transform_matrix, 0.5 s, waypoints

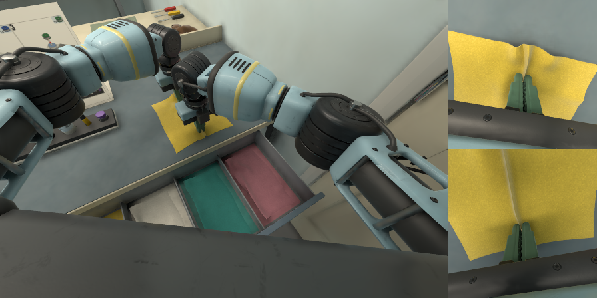R 550 121 814, 5 4 -100, 61 -80 0, 2. L 679 219 813, 0 -1 -100, 60 -80 0, 2. Base. Head 6 57. Camera 200 7 1244, 54 5 -84, 10 -100 0
right matrix: 0.793 0.607 0.053 0.550 0.605 -0.795 0.043 0.121 0.068 -0.002 -0.998 0.814; gripper: 0.002
left matrix: 0.800 0.599 0.000 0.679 0.599 -0.800 -0.006 0.219 -0.004 0.005 -1.000 0.813; gripper: 0.002
base: 0.000 0.000 0.000
head: 0.099 1.000

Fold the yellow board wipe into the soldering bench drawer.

right matrix: 0.801 0.593 0.080 0.549 0.590 -0.805 0.053 0.122 0.096 0.005 -0.995 0.844; gripper: 0.000
left matrix: 0.805 0.593 0.012 0.679 0.593 -0.805 0.008 0.220 0.015 0.001 -1.000 0.843; gripper: 0.000
head: 0.101 0.998
